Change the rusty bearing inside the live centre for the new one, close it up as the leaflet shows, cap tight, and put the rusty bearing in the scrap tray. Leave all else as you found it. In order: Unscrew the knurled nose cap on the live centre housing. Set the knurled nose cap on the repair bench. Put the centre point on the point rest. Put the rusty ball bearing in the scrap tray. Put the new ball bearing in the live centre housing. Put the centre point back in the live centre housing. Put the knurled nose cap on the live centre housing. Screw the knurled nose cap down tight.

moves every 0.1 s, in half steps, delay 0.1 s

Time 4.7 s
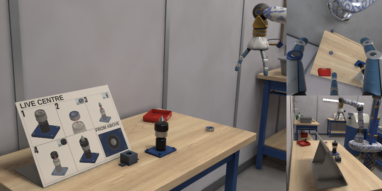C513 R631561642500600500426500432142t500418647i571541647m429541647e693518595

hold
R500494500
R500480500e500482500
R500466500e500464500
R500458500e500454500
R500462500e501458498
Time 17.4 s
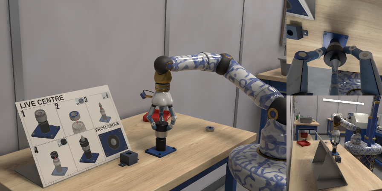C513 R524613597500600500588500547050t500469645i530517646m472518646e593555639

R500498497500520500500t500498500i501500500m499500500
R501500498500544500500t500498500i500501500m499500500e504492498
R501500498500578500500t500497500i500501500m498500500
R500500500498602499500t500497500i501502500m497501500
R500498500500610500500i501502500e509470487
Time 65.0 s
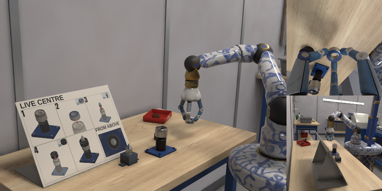C513 R556616632500600501569500428036t500474646i522513646m477513646e637544648

R428466424e419490480
R430470425
R431472424
R430474423
R428478421
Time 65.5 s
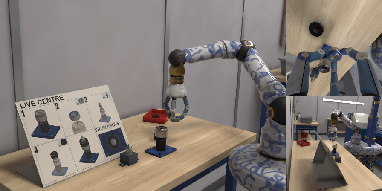C513 R537608611500600500569500428036t500474646i522513646m477513646e615540641

R436488431e425506464
R448502444
R466512465i482488490m519490491
R485514484
R498510496
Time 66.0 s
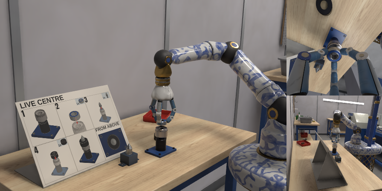C513 R524607597500600500569500428036t500474646i522513646m478513646e597542632

hold
hold
hold
R502502501
R503504503
R503506503
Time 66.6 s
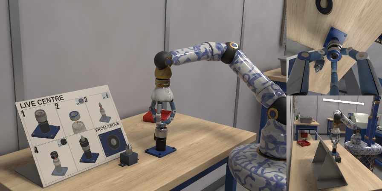C513 R524608597500600500569500428036t500474646i523513646m478513646e597542632

R502506501
R503510500
R503512500
R500510500
R500510500
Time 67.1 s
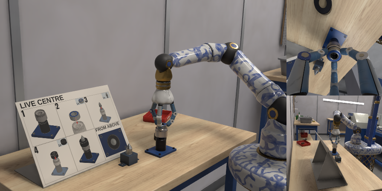C513 R524611597500600500569500428036t500474646i523513646m478513646e597543633

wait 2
Rt500511496i486491494m514492494
R502500501t500504499i495497499m505497499
Rt500499500i501500500m499500500
R500496500t500499500i501501500m499501500
R497482500t500498500i501501500m499501500
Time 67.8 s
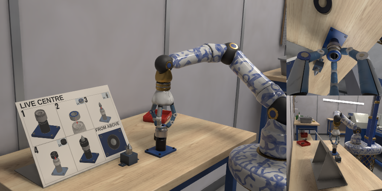C513 R524612597500600500569500428039t500472646i523513646m476513646e597543633

R491466495t500498500i502501500m499501500
R471462475t500498500m498501500
R449468455t500497500i503502500m497502500e446508461
R432480441i503502500m497502500e430518449
R428492437t500498500e424524439
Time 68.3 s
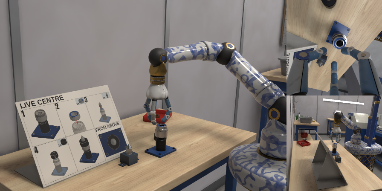C513 R518605592500600500569500428044t500469646i526515646m474515646e591542628

R425504434e426530433
R426516436m499501500
R431534439
R438548446
R453566459
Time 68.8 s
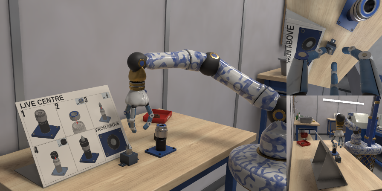C513 R499607575501600500569499428049t500468646i528516646m472516646e572551610

R470578474
R486574488
R495560496e491528511
R500538500
R499522502
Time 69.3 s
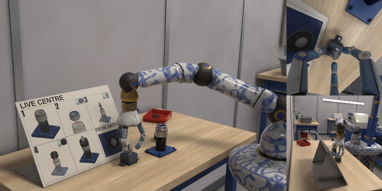C513 R492626569500600500569500428049t500468646i528516646m472517646e565561605

R500510500
hold
R502500501
hold
Rt500502500i498499500m502499500
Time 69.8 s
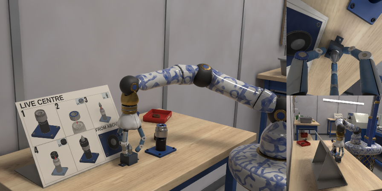C513 R492628569500600500569500428049t500468646i528516646m472517646e564562606

Rt500507500i493496500m507496500
Rt500511500i490495500m510494500
Rt500511500i490494500m510494500
Rt500511500i490494500m510494500
Rt500502500i497498499m503498499
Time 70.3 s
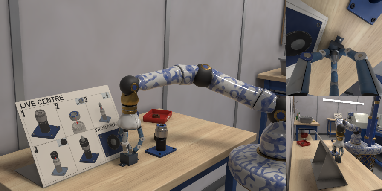C513 R492628569500600500569500428030t500477646i520512646m480512647e564562606

Rt500507498i491495496m510494496
Rt500511494i484491491m516491491
R500496500t500515493i481489489m520489489
R500482500m518490489
R500466500
R502454501
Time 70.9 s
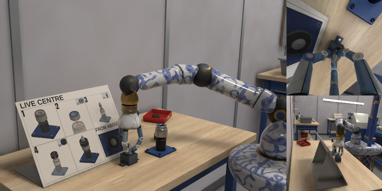C513 R492627569500600500569500428018t500483645i515508646m485509646e565562605

R505448504500498500500
R521444518501494498500
R541438536500490500500e534462540
R557434550500486500500e548458558
R563434558500484500500
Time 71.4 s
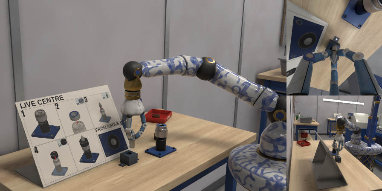C513 R496613573500600500572500431018t500483645i515508646m485509646e569554609

R569434561500482500500
R571438562500482497500
R574444564500482497500
R572454563500482497500e573474550
R562476554500486497500i481491489
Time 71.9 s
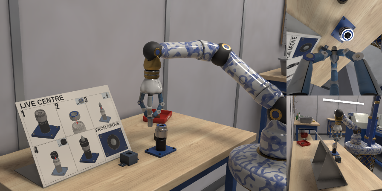C513 R514597589499600500582501443018t500483645i515508646m485509646e588542624

R544500538500490497500
R523512520500494497500
R508512507
R500506500
hold
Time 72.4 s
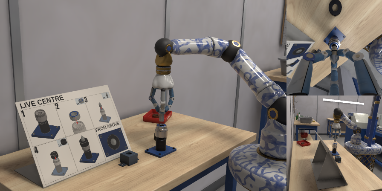C513 R524596597500600500586500450018t500483645i515508645m485509646e598540631

hold
R500510500
R501520498
R503520500
R502516501
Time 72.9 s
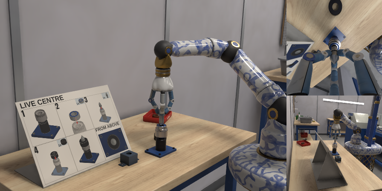C513 R524599597500600500586500450018t500483645i515508645m485509646e597541631

R500518500
R500524500
R503528500
R501528498
R500524500
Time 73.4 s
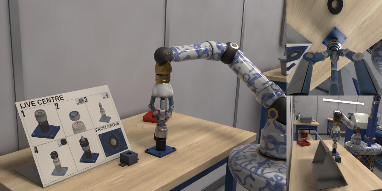C513 R524605597500600500586500450018t500483645i515508645m485508646e597542633

R500518500e498512509
R502508501
hold
hold
Rt500506497i490496495m509495495
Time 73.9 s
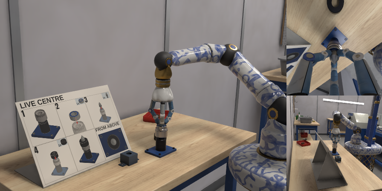C513 R524609597500600500586500450020t500482646i515508645m484509646e596544634

Rt500499500i499500500m501500500
R500500500i501500500m499500500
R500494500t500499500i501501500m499501500
R500472500t500498500i502501500m499501500
R502444501t500497500i502501500m498501500
R501416508500496500500t500491500i508505500m492504500
R499406520500490500500t500486501i513508501m488507501
R500434543500480500500t500482501i516510501m484510501e510496504
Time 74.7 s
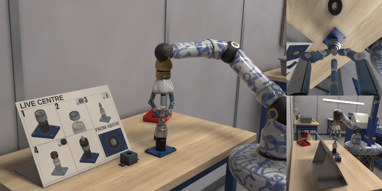C513 R524598598500600500587500451028t500478646i519510646m481511646e598540632

R503474564500472500500t500484500i514508500m486509500
R501522581500466500500t500490500i509505500
R503560582500464500500i505503500
R502582576501466498500m498501500
R503590569502470501500e512554545
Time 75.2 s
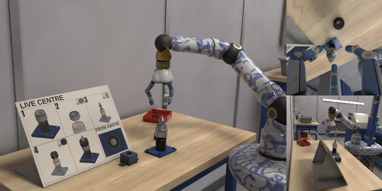C513 R524595614500600499597500474068t500458646i536521646m464521646e602545638

R501594562502474501500e513556543
R502596555502476501500e511554536
R503590542500480500500e508548528
R502580531500486500500e507542522
R500556518
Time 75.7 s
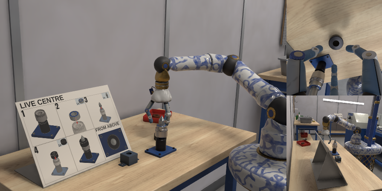C513 R525620630500600500600500498070t500458647i537521647m463522646e604559648

R500530506502498501500
hold
R500502500
hold
R500500500
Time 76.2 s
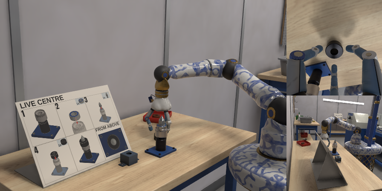C513 R525628632500600500600500501070t500458647i537521647m463522646e605563650

R500502500
R500520500
R500538500
R502540501
R502532501
R500518500
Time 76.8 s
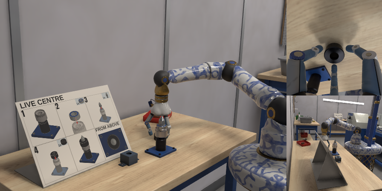C513 R525634633500600500600500501070t500458647i537521647m463522646e604565650

hold
hold
hold
Rt500505500i495497500m505497500
R501500498t500511500i490494500m510494500
Rt500512500i490494500m510494500
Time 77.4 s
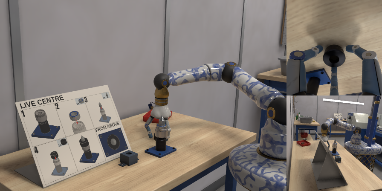C513 R525637633500600500600500501068t500458647i537521647m464521646e604566651

R500500500t500503499i496498499m504498499
Rt500507498i491495497m509495497
Rt500513495i483490493m517490493
Rt500516495i480488492m520488492
hold
R501488498e502502501
